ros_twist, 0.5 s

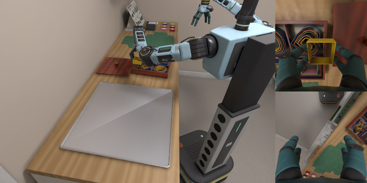R 540 -180 1161, 0 0 -100, 0 100 0, 112, tips 19 -66 131, 19 66 131, -19 66 131, -19 -66 131. L 566 344 944, 0 1 -100, 63 78 0, 65, tips 19 41 131, 19 -40 131, -19 -40 131, -19 41 131. Base. Camera -546 816 1589, 72 -30 -63, -39 -92 0

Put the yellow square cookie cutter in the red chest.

right_twist: {linear: {x: 0.000, y: -0.001, z: 0.000}, angular: {x: 0.00, y: 0.00, z: 0.00}}
right_gripper: {position: 0.112}
right_thumb: {thumb_x: 0.000, thumb_y: 0.000, thumb_z: 0.000}
right_index: {index_x: 0.000, index_y: 0.000, index_z: 0.000}
right_middle: {middle_x: 0.000, middle_y: 0.000, middle_z: 0.000}
right_ring: {ring_x: 0.000, ring_y: 0.000, ring_z: 0.000}
left_twist: {linear: {x: 0.077, y: -0.160, z: 0.002}, angular: {x: 0.00, y: 0.00, z: 0.00}}
left_gripper: {position: 0.050}
left_thumb: {thumb_x: 0.000, thumb_y: 0.000, thumb_z: 0.000}
left_index: {index_x: 0.000, index_y: 0.000, index_z: 0.000}
left_middle: {middle_x: 0.000, middle_y: 0.000, middle_z: 0.000}
left_ring: {ring_x: 0.000, ring_y: 0.000, ring_z: 0.000}
cmd_vel: {linear: {x: 0.000, y: 0.000}, angular: {z: 0.000}}
